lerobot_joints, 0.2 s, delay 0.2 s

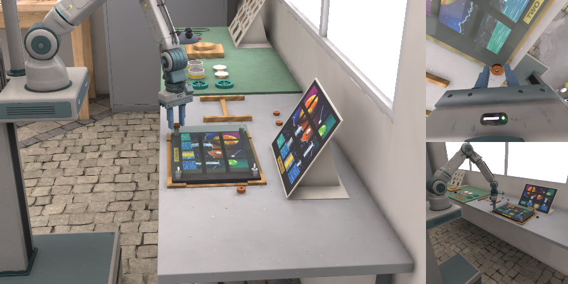R joints -4 46 -32 111 42 35 0, 508 -166 59, 0 0 -100, -82 -58 0, 34. Torso joints 611. Base. Camera 499 -2001 822, 7 91 -41, 100 -7 0
{"j1.pos": -4.4, "j2.pos": 46.0, "j3.pos": -31.9, "j4.pos": 110.9, "j5.pos": 41.5, "j6.pos": 34.8, "j7.pos": -0.2, "grip.pos": 31, "t1.pos": 611.2, "forward.pos": 0.0, "left.pos": 0.0, "turn_left.pos": 0.0}

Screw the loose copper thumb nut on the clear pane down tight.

{"j1.pos": 6.0, "j2.pos": 42.7, "j3.pos": -18.4, "j4.pos": 110.5, "j5.pos": 25.0, "j6.pos": 31.0, "j7.pos": -43.6, "grip.pos": 31, "t1.pos": 610.9, "forward.pos": 0.0, "left.pos": 0.0, "turn_left.pos": 0.0}
